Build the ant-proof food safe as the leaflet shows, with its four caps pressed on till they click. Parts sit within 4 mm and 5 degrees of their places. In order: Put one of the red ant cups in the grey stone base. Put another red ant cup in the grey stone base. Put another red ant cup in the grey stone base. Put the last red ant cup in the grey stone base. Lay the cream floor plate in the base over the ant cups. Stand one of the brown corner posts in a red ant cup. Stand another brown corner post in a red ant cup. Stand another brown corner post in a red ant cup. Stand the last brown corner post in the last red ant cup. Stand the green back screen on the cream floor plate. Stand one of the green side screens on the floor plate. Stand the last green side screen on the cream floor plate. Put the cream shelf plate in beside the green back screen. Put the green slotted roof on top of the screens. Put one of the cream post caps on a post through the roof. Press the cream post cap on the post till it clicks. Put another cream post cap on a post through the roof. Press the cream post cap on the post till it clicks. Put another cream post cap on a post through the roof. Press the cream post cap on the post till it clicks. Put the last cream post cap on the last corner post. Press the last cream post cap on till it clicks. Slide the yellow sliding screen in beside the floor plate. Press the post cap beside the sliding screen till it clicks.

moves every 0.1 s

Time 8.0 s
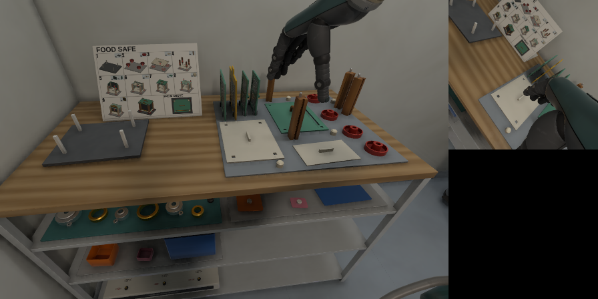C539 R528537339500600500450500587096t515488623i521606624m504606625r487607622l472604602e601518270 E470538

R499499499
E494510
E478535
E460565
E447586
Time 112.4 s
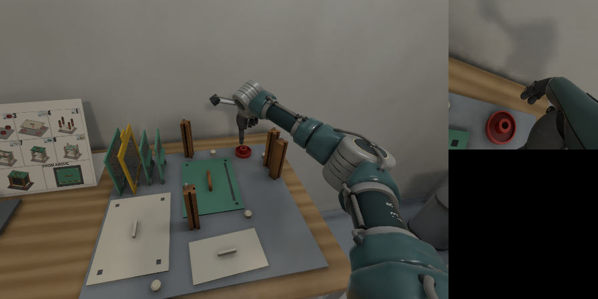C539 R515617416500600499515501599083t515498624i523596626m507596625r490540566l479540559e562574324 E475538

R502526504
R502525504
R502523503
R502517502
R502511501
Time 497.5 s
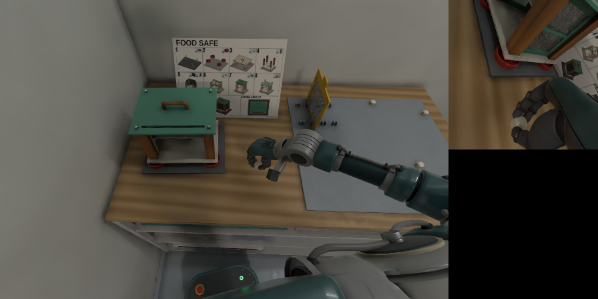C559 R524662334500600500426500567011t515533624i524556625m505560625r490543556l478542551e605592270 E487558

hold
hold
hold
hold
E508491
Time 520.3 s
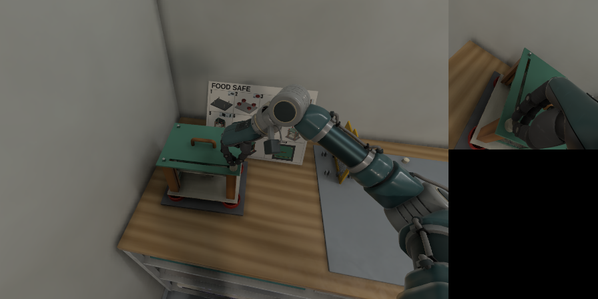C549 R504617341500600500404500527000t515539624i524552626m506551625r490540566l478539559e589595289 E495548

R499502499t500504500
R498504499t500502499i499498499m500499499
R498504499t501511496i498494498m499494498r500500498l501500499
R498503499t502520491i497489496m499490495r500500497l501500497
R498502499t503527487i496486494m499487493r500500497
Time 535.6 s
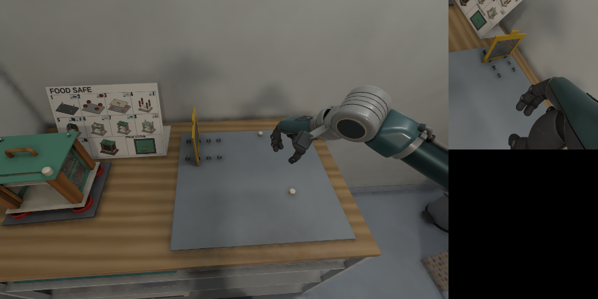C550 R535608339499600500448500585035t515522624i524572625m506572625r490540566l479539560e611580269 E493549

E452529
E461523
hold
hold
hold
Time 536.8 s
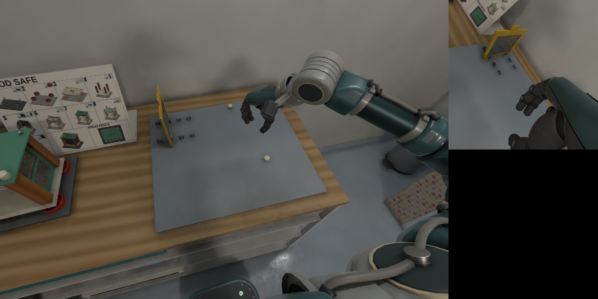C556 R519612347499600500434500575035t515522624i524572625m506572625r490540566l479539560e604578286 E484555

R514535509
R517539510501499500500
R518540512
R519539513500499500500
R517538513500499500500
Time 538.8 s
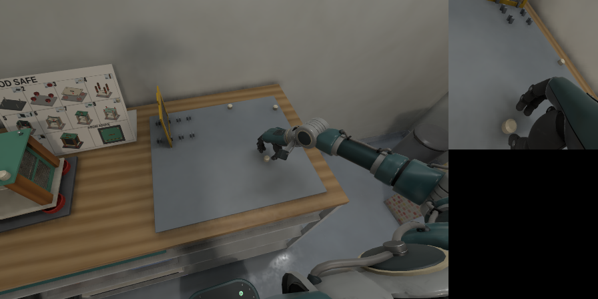C556 R538667360500600500431500573035t515522624i524572625m506572625r490540566l479539560e601592280 E484555

R499505498
hold
R499499499
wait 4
R500499499
hold
hold
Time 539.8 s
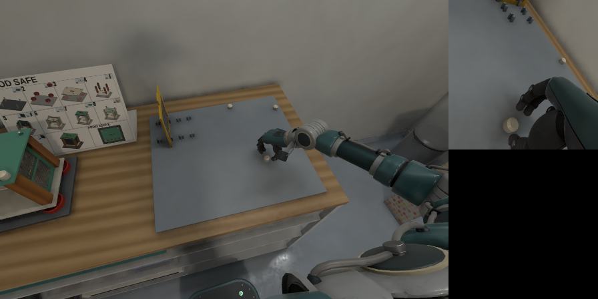C556 R538668360500600500431500572035t515522624i524572625m506572625r490540566l479539560e601593280 E484555

hold
R498501498
R498503497
R499507497
R499508497
R499508497
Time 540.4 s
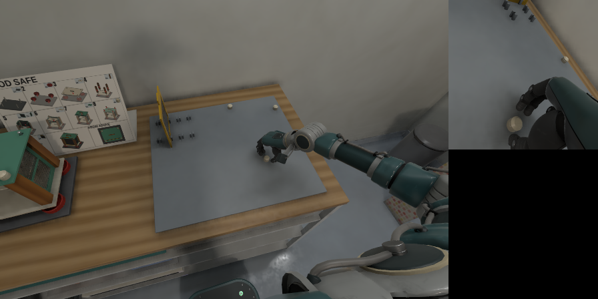C556 R537670359500600500431500572035t515522624i524572625m506572625r490540566l479539560e600594280 E484555

R499507497
R499505498
R499503499
hold
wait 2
Rt500505500i500495500m500495500
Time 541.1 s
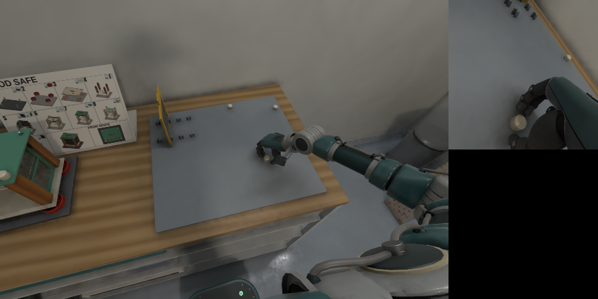C556 R537673359500600500431500572035t515522624i524572625m506572625r490540566l479539560e600595280 E484555

hold
Ri500495500m500495500
Rt500504500i500495500m500495500
Rt500504500i500495500m500495500
Rt500504500i500495500m500495500
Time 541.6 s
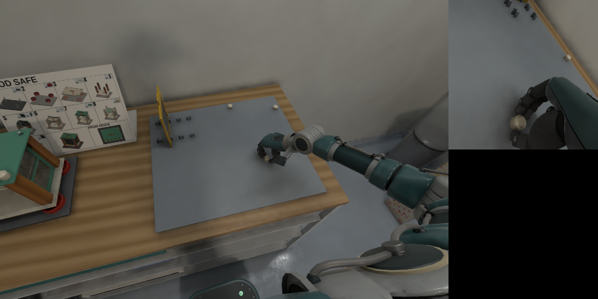C556 R537673359500600500431500572020t515528624i524564625m506564625r490540566l479539560e600595280 E484555

Rt500504500i500495500m500495500
Rt500499500i500495500m500498500
Rt500503499i500499499m500499499l500500499
Rt501508498i499499499m500497498r500500498l500500498
Rt501510497i499499499r500500497l501500497
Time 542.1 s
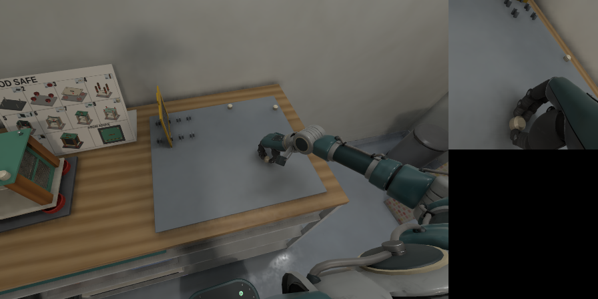C556 R537672359500600500431500572016t515530624i524560625m506561625r490540565l479539559e600595280 E484555

Ri499497499m500496499r500500497
Rr500500497l501501497
R498498499t500507499r500500497
R498496499r500500497l500500498
R498493499r500500497l500500498
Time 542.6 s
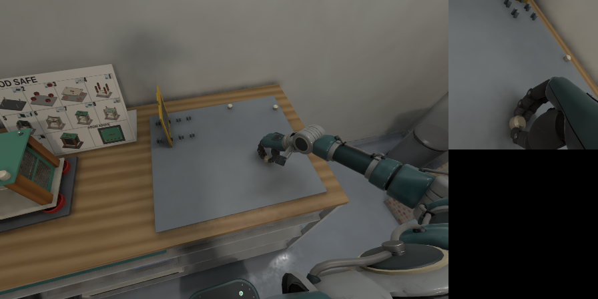C556 R537672359500600500431500572015t515531624i524561625m507561625r490540561l479540555e600595280 E484555

R499491499
R499488499r500501497l500501498
R499485498
R500485498
R499487498t500507498r500501499l500501499
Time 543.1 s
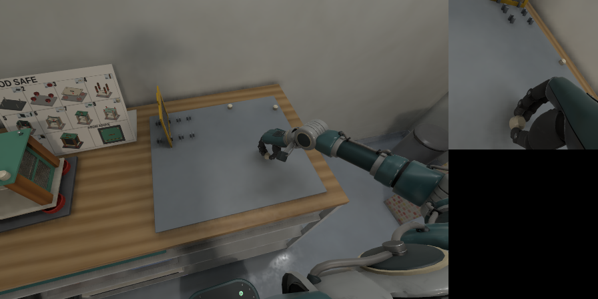C556 R537666359500600500431500572015t515531624i524561625m507561625r490541557l479541552e601592280 E484555

R499489499
R499492499
R499494499m499495498r499501499l500500499
hold
hold
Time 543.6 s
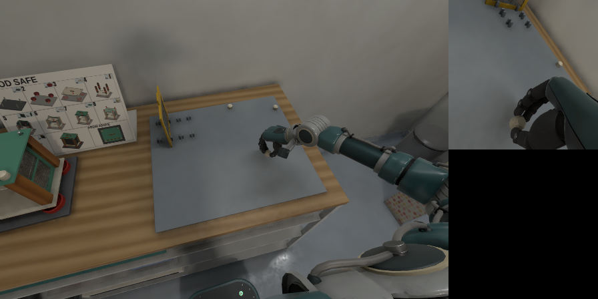C556 R537663359500600500431500572015t515531624i523561625m506561625r490542556l478542551e602591280 E484555

hold
hold
B501504501
B502511503
B504521506
R496499498 B505531508
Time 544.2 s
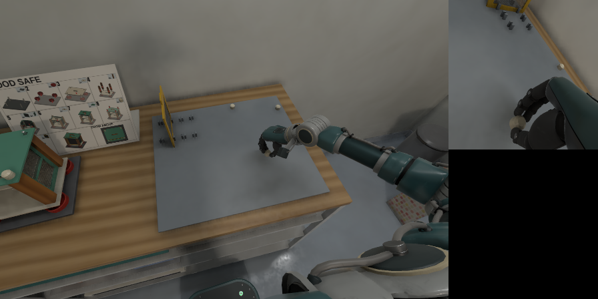C556 R536663359499600500431500572015t515531624i523561625m506561625r490542556l478541551e601591280 E484555

B506540510
B507548512
B509554514
B510560516
B511564517
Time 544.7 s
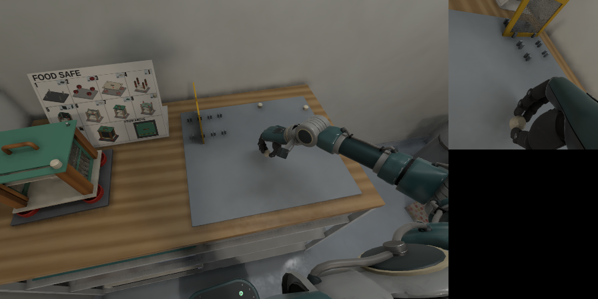C556 R536663359500600500431500572015t515531624i523561625m506561625r490542556l478541551e602591280 E484555

B511569518
B511572519
B511574520
B511574520
Rt499507498m500496498r500501500 B512573519
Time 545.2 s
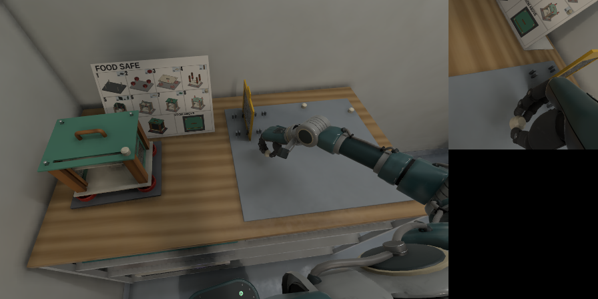C556 R537663359500600500431500572015t515531624i523561625m506561625r490542556l478541551e598591280 E484555

B512571519
B511568518
B510565517
B509560515
B509554514
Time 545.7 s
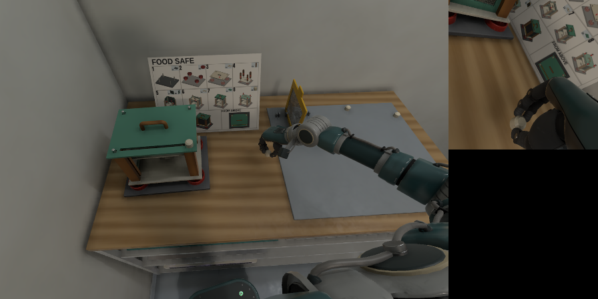C556 R537663359500600500431500573015t514531624i523560625m506561625r490543556l478541551e603591280 E484555

B508546513
B507539511
B505531508
B503522505
B502512503
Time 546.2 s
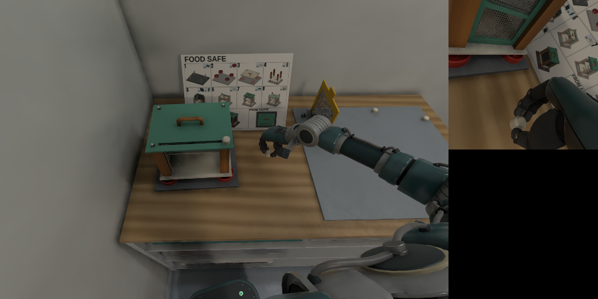C556 R538663359500600500431500573015t514531624i523560625m506561625r490543556l478541551e602591280 E484555

hold
hold
hold
hold
hold
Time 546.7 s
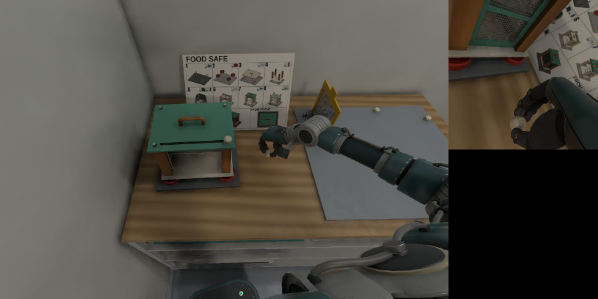C556 R537663359500600500431500572015t514531624i523560625m506561625r490543556l478541551e602591280 E484555

hold
hold
hold
hold
E513494
E534482
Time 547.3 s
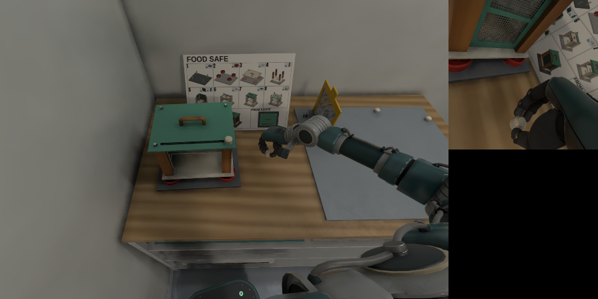C555 R538663359500600500432500573015t514531624i523560625m506561625r490543556l478541551e603591279 E485554

E554471
E557470
hold
hold
hold
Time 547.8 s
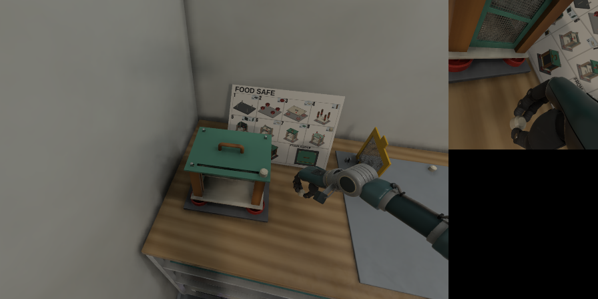C549 R565665345500600500449500586015t514531624i523560625m506561625r490543556l478541551e611593253 E497548

hold
hold
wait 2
R498493498500499500500
R498485496500497500500
R498475493500495500500
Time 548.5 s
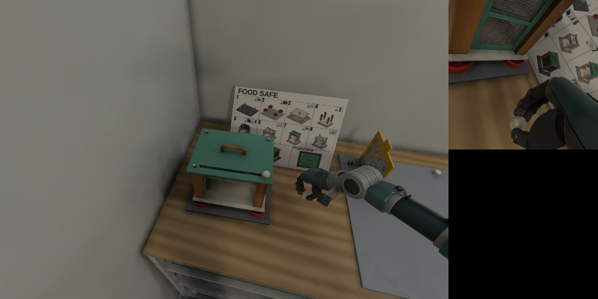C548 R566663344500600500449500586015t514531624i523560625m506561625r490543556l478541551e612592251 E498548

R497468490500493500500
R497463490500492500500
R497460491500492500500
R498459491500492500500
R498459491500492500500
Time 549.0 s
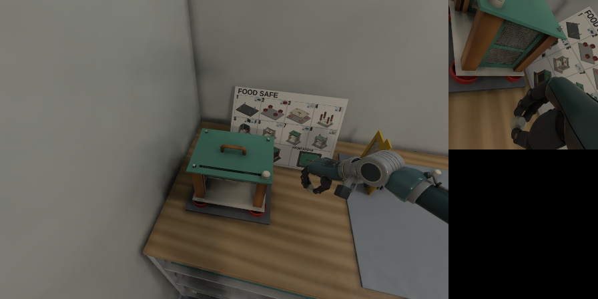C548 R566645339500600500438500579015t514531624i523560625m506561625r490543556l478541551e616581249 E498548

R497459491500492500500
R495460492500491500500
R488463494500492500500
R480467495499492500500
R473472495499492500500t501508498
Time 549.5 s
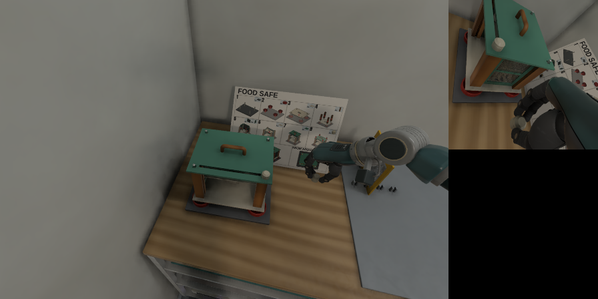C548 R561626336500600500428500569015t514531624i523560625m506561625r490543556l478541551e618575249 E498548

R470475494500492500500
R467477492500493500500
R466476492500493500500
R466475493500493500500
R466476495500493500500
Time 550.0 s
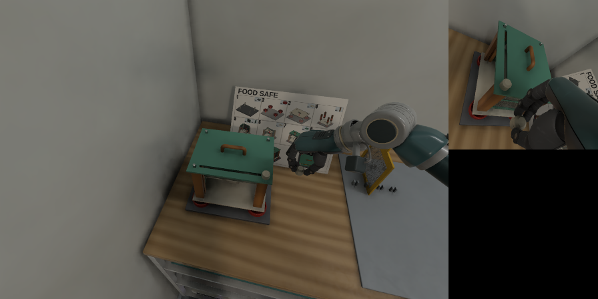C548 R546613333500600500419500559015t515531624i523560625m506561625r490543556l478541551e615580257 E498548

R467481498500493500500
R468489502500494500500
R467495504500495500500
R465498506501495500500
R463500505501495500500
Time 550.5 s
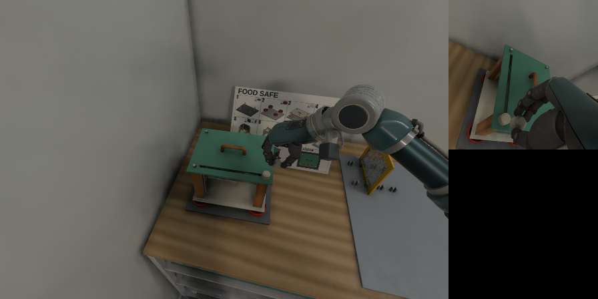C548 R529608335500600501413500550015t515531624i523560625m506561625r490543556l478541551e606587271 E498548

R463501505501495500500
R463501504501495500500
R463500504501495501500
R463500505501495500500
R464500506501495500500
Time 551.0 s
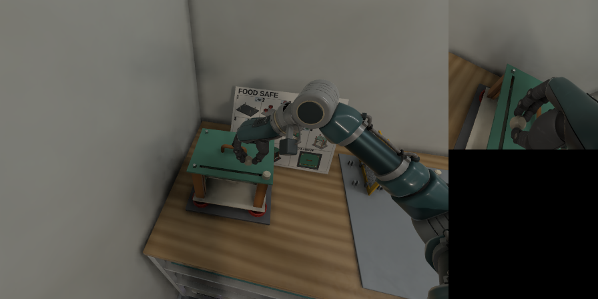C548 R511609338500600502409499542015t515531624i523560625m506561625r490543556l478541551e594592284 E498548

R464500507501495500500
R465500508501495500500
R464500506501495500500
R464500505502495501500
R464501504501496501500
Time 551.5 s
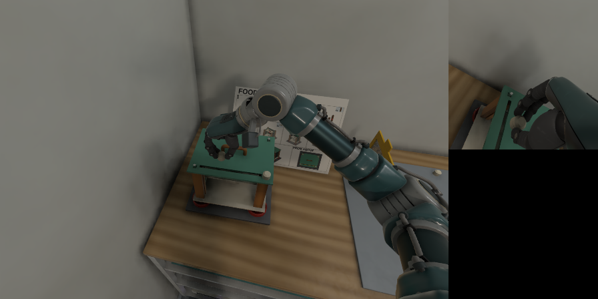C549 R495609341500600503406499535015t515531624i523560625m506561625r490543556l478541551e580594295 E498548

R465501504501496500500
R467500504501496500500
R469500504501495500500
R475500504501496500500
R481502502501497500500
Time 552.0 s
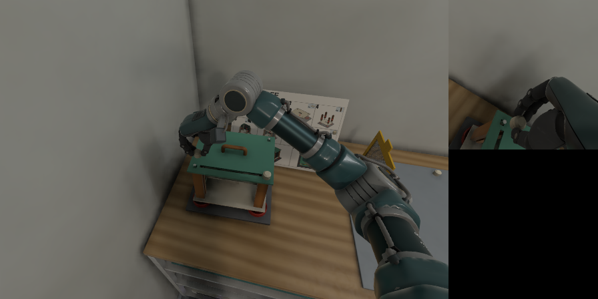C549 R479609344499600504404498527014t515531624i523560625m506561625r490543556l478541551e567594302 E498548

R490505500
R496508498
R499510498e503502498
R499510499
R499510500
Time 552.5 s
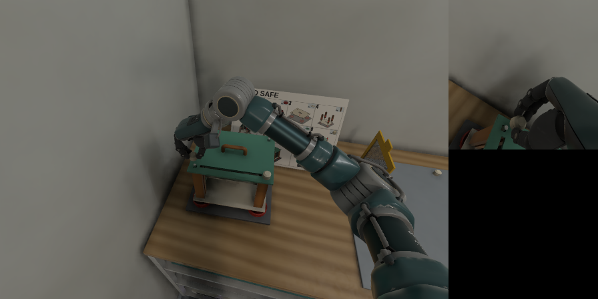C549 R476613345499600505403498525014t515531624i523560625m506561625r490543556l478541551e566595302 E498548

R499511499
R499510498
R499507498
hold
R499501499
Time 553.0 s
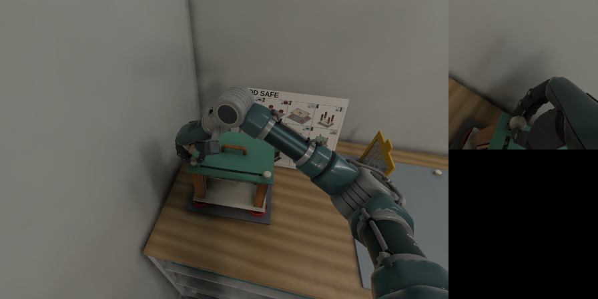C549 R476617345499600505403498525014t515531624i523560625m506561625r490543556l478541551e567597301 E498548

hold
hold
R499501499
R498501499
R498502499
R497502499
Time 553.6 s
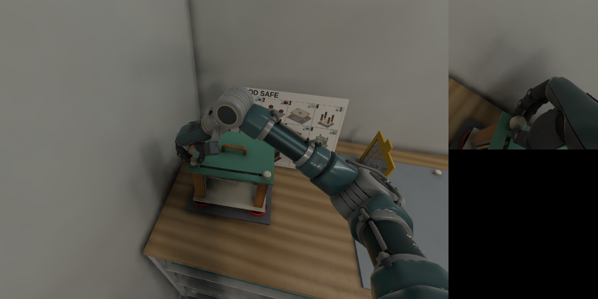C549 R475618345499600505403498525014t515531624i523560625m506561625r490543556l478541551e566597301 E498548

R498503499
R499503499
R499503499
hold
R499501498
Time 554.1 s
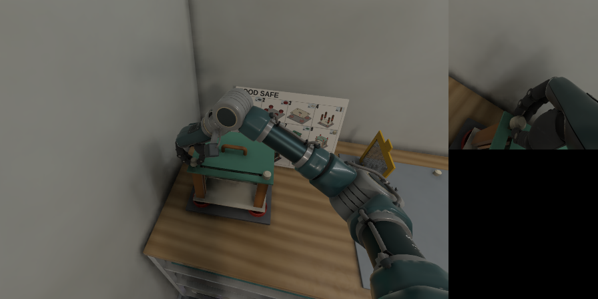C549 R475620345499600504403498525014t515531624i523560625m506561625r490543556l478541551e566598300 E498548

hold
hold
R500500499
hold
hold
R499500500
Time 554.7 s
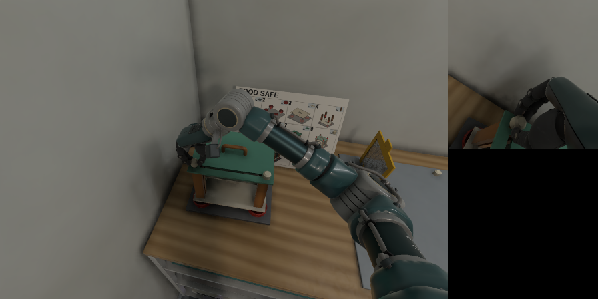C549 R476620345499600505403498525014t515531624i523560625m506561625r490543556l478541551e567598300 E498548

hold
R499500500
R499501499
R499502499
R499503499
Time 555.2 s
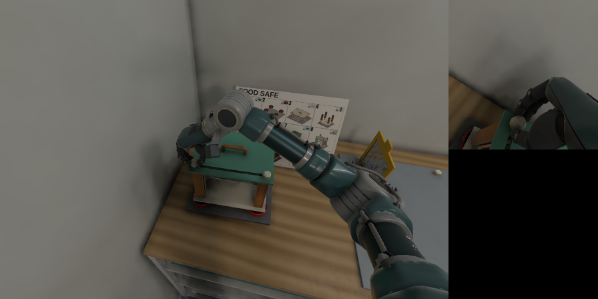C549 R476621346499600505403498525014t515531624i523560625m506561625r490543556l478541551e567598300 E498548

R499504499
R498504499
R499503499
R499502499
hold
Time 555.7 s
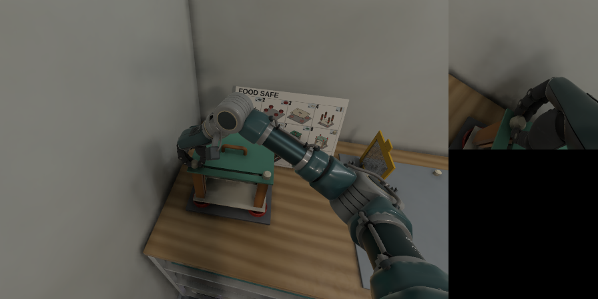C549 R476622346499600504403498525014t515531624i523560625m506561625r490543556l478541551e567599300 E498548

hold
hold
Rt500504499i500498500m500498500
Rt499500500i500499500m500499500
Rt500499500i500501500m500501500
Rt500498500i500502500m500502500
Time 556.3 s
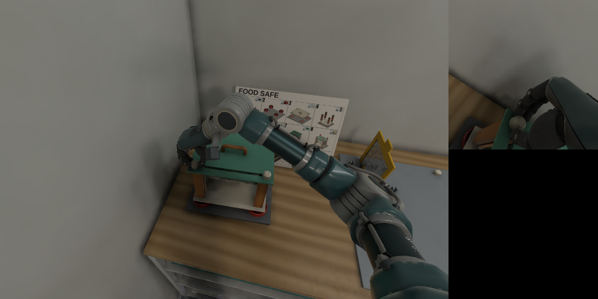C549 R476622346499600505403498525017t514529624i524561625m506562625r490543556l478541551e567599300 E498548

Rt500498500i500503500m500503500
Rt500497500i500503500m500503500
Rt500496500i500505500m500505500r500498503l500499503
Rt501497500i500505500r500497504
Rr500498506l501498506
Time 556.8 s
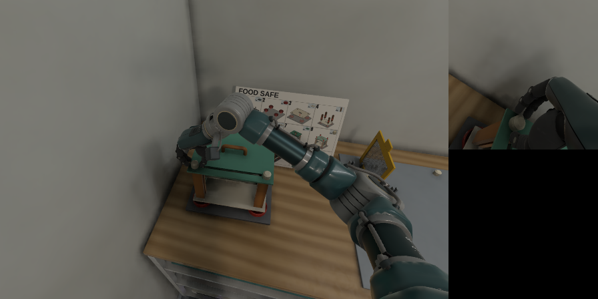C549 R476622346499600505403498525027t515525624i524568625m506568626r490540559l478540554e567599300 E498548

hold
R499498499l500500503
R499496499r500500502l500500502
R499493499r500500502
R499491498498500500500r500500502l501500502
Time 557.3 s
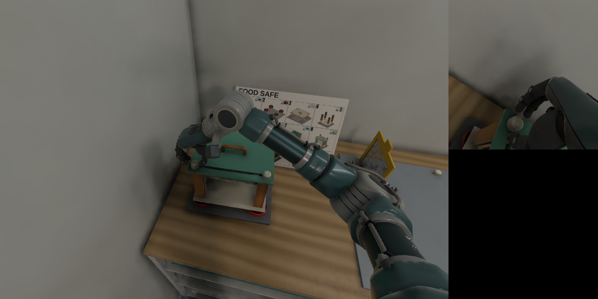C549 R476621346499600505403498525028t515525624i524568625m506568626r490540564l478539558e566599300 E498548

R499489498497500499500r500500502
R498489498497500499500
R498492498498500499500
R499496498
R499498499499500500500
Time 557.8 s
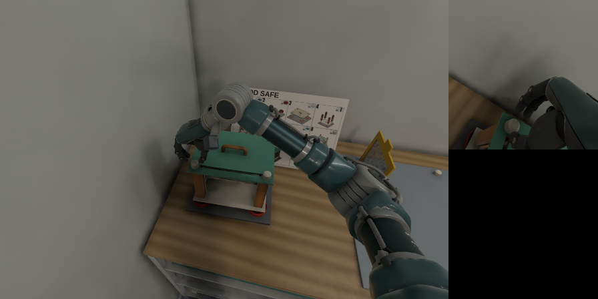C549 R476617345500600500403500525028t515525624i524568625m506568626r490540566l479539559e565596302 E498548

hold
hold
hold
Rt500505500i500495500m500495500
hold
Rt500505500i500495500m500494500
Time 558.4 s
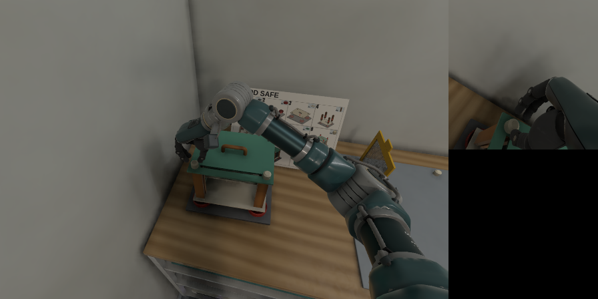C549 R475617345500600500403500525020t515529624i524564625m506564626r490540566l479539559e565596302 E498548

Rt500504500i500495500m500494500
Rt500504500i500495500m500494500
Rt500504500i500495500m500494500
Rt500504500i500495500m500494500
Rt500504500i500495500m500494500
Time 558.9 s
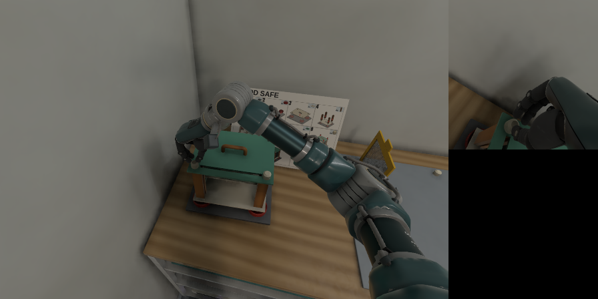C549 R475617345500600500403500525006t515535624i524557626m506555626r490540566l479539559e565596302 E498548

Rt500504500i500494500m500495500
Rt500505500i500494500
R499501499t500505500
R499503498t500505500
R499504498t500504499i499497499m500497499
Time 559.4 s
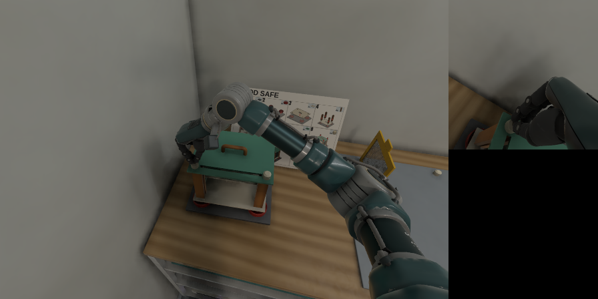C549 R475618345500600500403500525000t515541625i524551626m506551626r490540566l479539559e565596302 E498548

R499505499t501510496i498494498m500494497r500500498l500500498
R499505499t501516493i497491496m500492495r500500497
R499504498t502521491i497489495m499491494r500500497l500500497
R499503498t503524488i497488494m499489493r500500497
R499505499t503521491i497488495m499489495r500500497l501501498
